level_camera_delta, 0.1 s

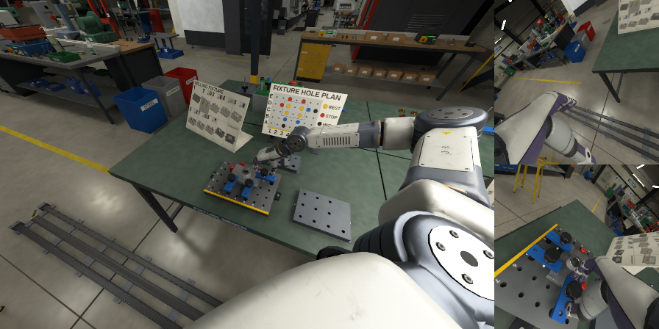R 75 541 471, 1 100 0, -92 1 38, 45, tips 15 17 124, 24 77 125, 6 76 125, -10 41 66, -22 40 59. L -579 279 24, 0 100 0, 47 0 -88, 96, tips 15 12 123, 21 -106 124, 4 -106 125, -13 -107 122, -28 -104 102. Base. Head -28 47. Camera 1495, 0 73 69, 100 0 0

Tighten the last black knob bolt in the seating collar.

R499500500500464500500t500500500i500500500m500500500r500499500l501499501 L500500500 B500500500
